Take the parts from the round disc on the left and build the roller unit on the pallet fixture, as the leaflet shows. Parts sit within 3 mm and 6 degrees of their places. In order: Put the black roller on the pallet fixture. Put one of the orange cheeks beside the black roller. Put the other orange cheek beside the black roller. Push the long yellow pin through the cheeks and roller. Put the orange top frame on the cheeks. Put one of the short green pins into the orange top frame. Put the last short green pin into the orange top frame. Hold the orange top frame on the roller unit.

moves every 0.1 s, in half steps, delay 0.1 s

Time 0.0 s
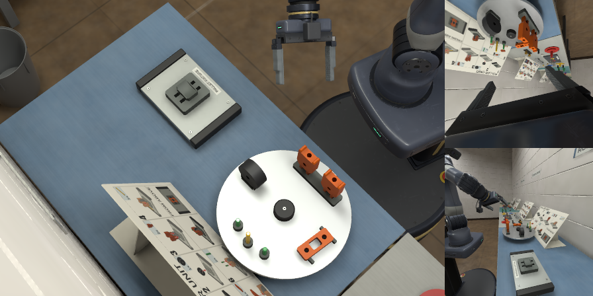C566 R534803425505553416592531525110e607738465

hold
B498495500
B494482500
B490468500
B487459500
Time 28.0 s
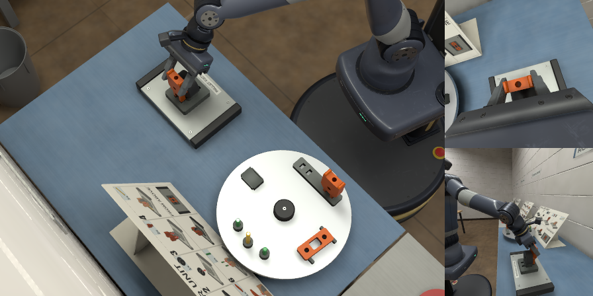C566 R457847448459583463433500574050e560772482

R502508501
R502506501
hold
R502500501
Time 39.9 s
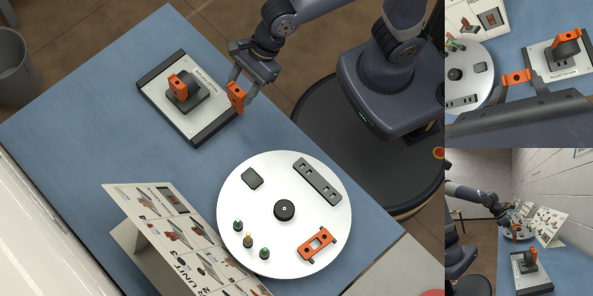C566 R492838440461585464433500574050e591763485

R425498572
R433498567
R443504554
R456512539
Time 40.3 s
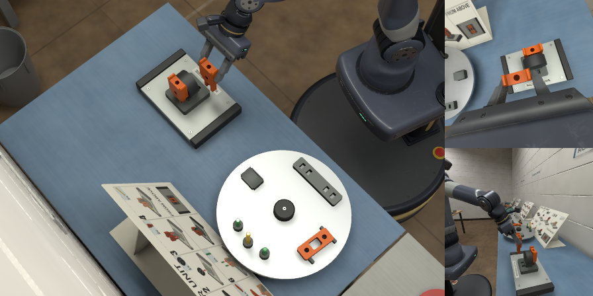C566 R478837454461585464433500574050e581764486

R470524524
R481532512
R492528502
R498518499
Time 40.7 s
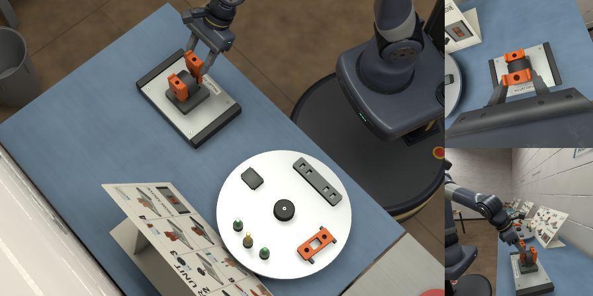C566 R470843460461585465433500574050e573767486

R501508498
R500502500
hold
hold
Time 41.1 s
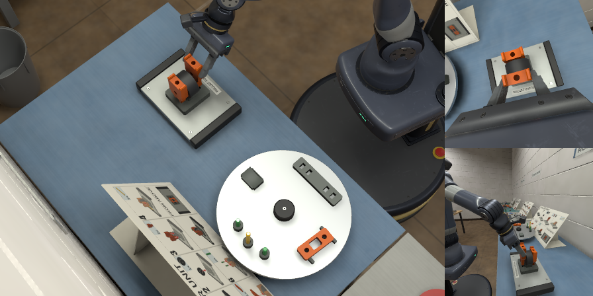C566 R470845459460585465433500574050e572767486

hold
hold
R503498499
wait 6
R500500500
R500502500
R498506499
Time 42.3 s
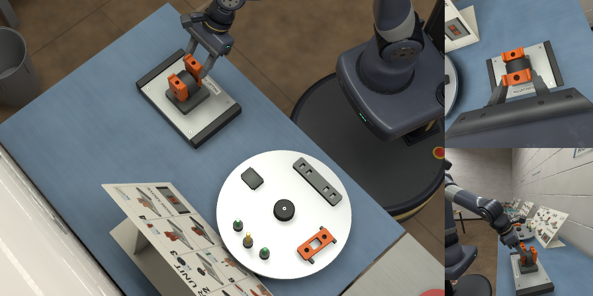C566 R470845459460585465433500574050e572767486

R497508498
R498506499
R500506500
R502508501
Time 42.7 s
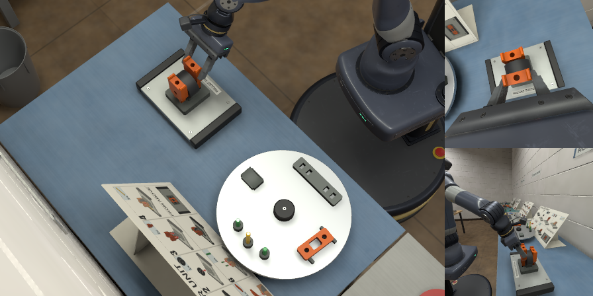C566 R469847459460585465433500574050e571767486

R503508499
R502506501
R502504501
hold
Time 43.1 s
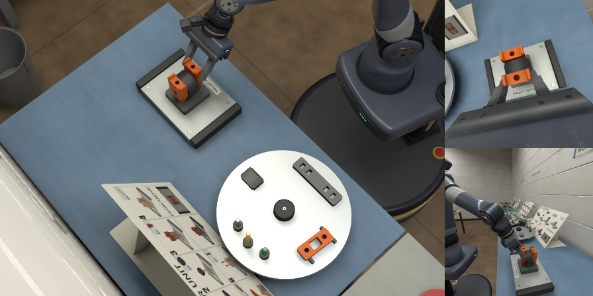C566 R469849459460584464433500574050e571767486

hold
R502502501
R502506501
R502512501
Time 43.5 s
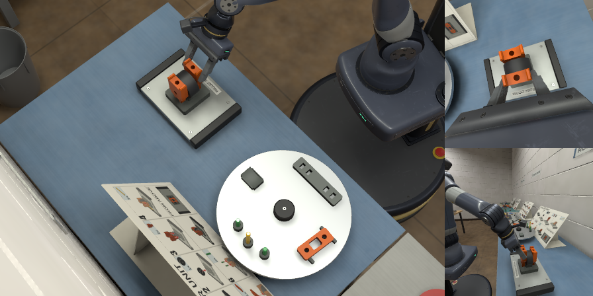C566 R469849459460585464433500574050e570767486

R502516501
R501512503
R501508503
hold
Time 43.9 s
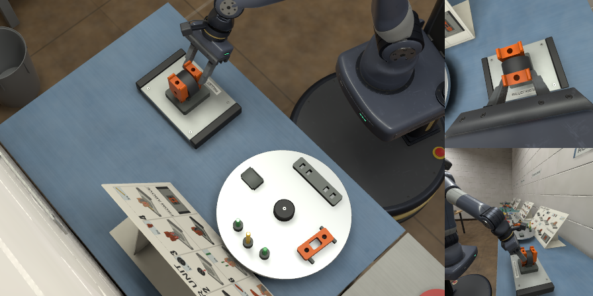C566 R469852459460584464433500574050e569768486

hold
R502500501500500500514
hold
hold
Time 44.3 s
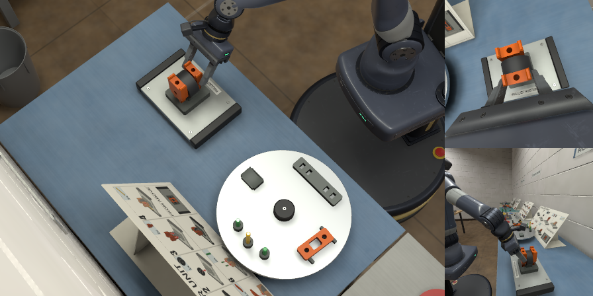C566 R469852459460584464433500574064e569768486

hold
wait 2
R505490503
R509476508
R517454515
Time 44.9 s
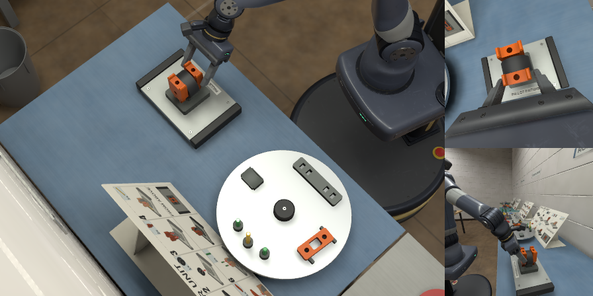C566 R470852459460585464433500574064e570768486

R523440520
R522442518500502500500
R518456508499504497500
R513474489498508492500
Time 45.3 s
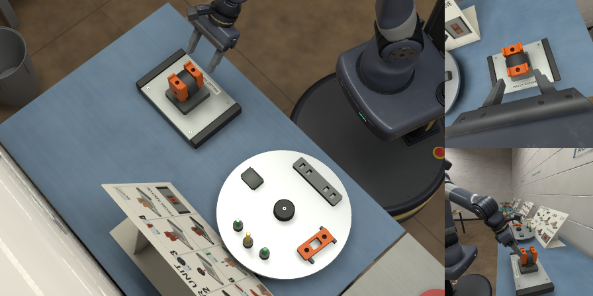C566 R474839463460584465434500575064e579765487

R512490468495516485500
R516498445493526477500
R520498426489532471500
R523498409486540464500
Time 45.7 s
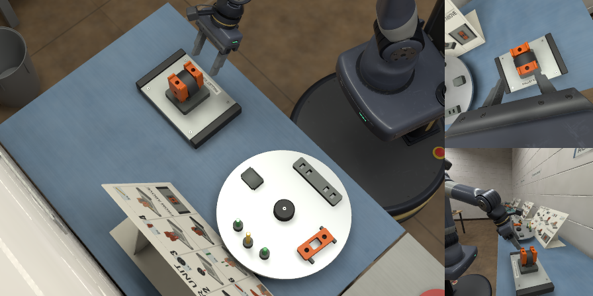C566 R477837456465587466444509582064e579765486

R524498403487544460500
R527498398487546460500
R529498399487546460476
R527496398485546459500
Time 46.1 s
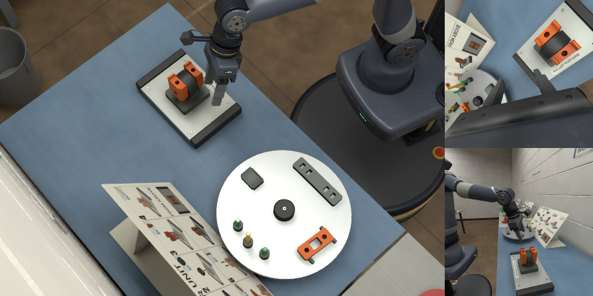C566 R482837435480592467479528593064e573767479

R526494397485546459500
R527494398485546459500
R527494398484546460500
R527494395484548460500
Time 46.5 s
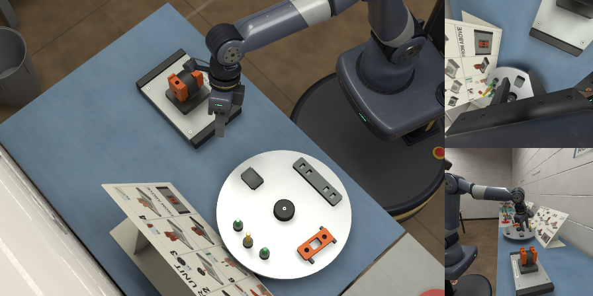C566 R489836409498592461528538588040e564772469

R526494397484546460500
R526492397485546459500
R524492396485546459500
R523492398486546461500
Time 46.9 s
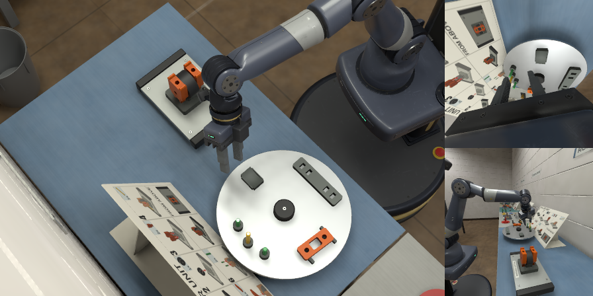C566 R495835386510586450567531567040e559777460

R523490398486546461500
R521490401486544461500
R518492411486542464500
R515500427488534472500
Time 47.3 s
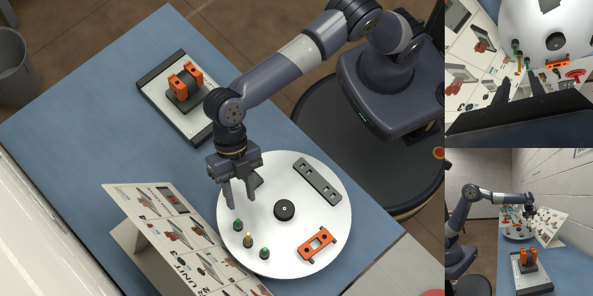C566 R499834366515578440590515541040e556781454

R511510449491526481500
R507524469494516487500
R503534488497508494500
R499528497
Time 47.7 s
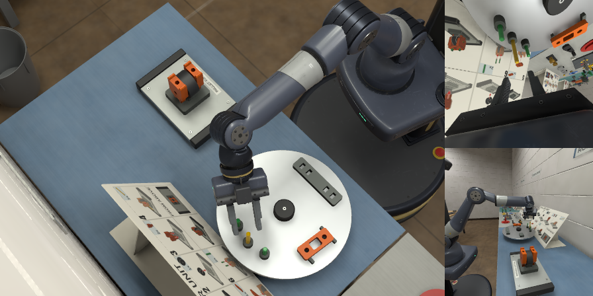C566 R502838352514572432598501521040e556784448

R502518501
R501508503
hold
hold
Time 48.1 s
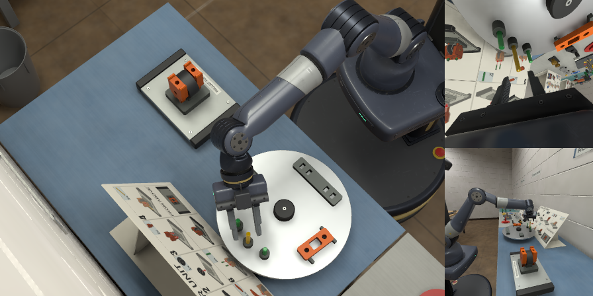C566 R502841352514572432598500521040e555785448

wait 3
R502496504498500499500
hold
R500498504
hold
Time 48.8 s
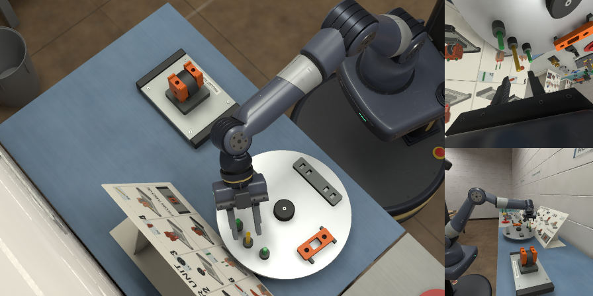C566 R502841352514571431598500521040e555785448

R501498503
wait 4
R503502502
R506508501
R506514501
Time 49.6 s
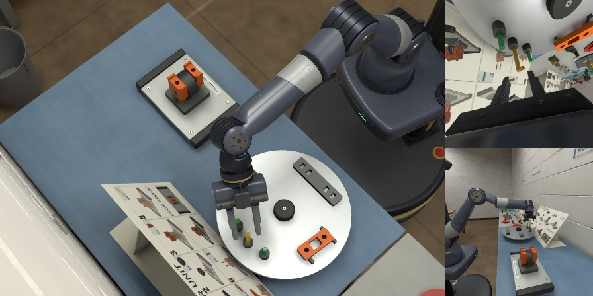C566 R502842352514571431598500521040e555785448

R506518501500500500486
R505522503
R503522502
R503518502
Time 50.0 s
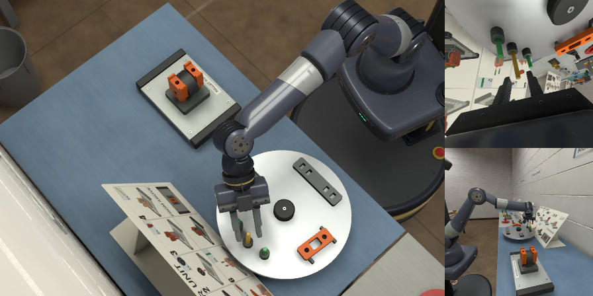C566 R503846352514571431598500521030e555785448

R503512502
R501504503
hold
R501498503498500499474
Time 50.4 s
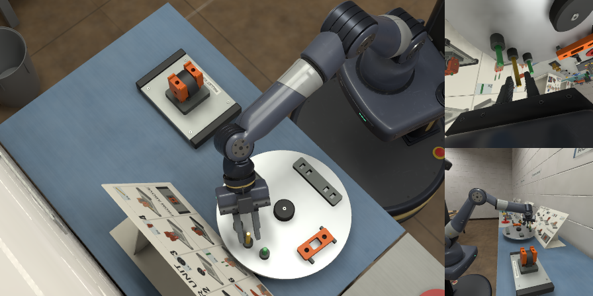C566 R503849352514571431598500521026e555785448

hold
hold
hold
hold
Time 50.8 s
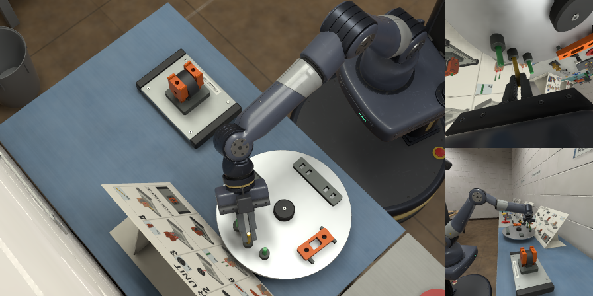C566 R503849352515571431598500521009e555785448

hold
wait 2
R501492503
R501486503
R501476503
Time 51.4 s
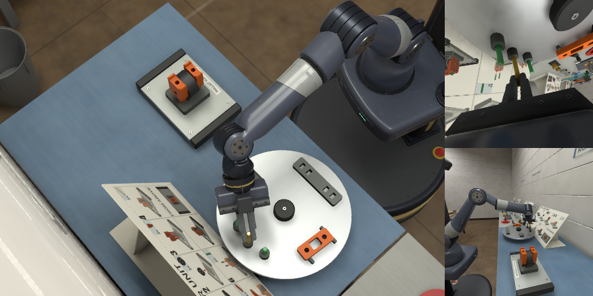C566 R503848352515571431598500521009e555785448

R501468503
R501464503
R502466501
R502474501
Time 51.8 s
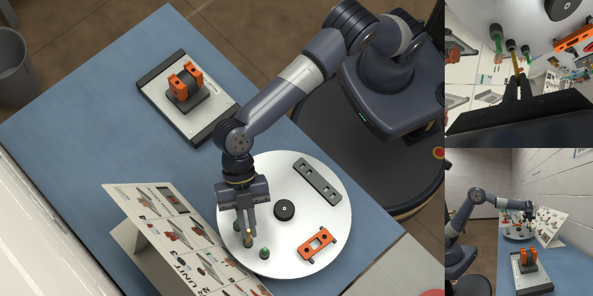C566 R503841352515571431598500520009e556784449

R502484504
R501490503
hold
hold
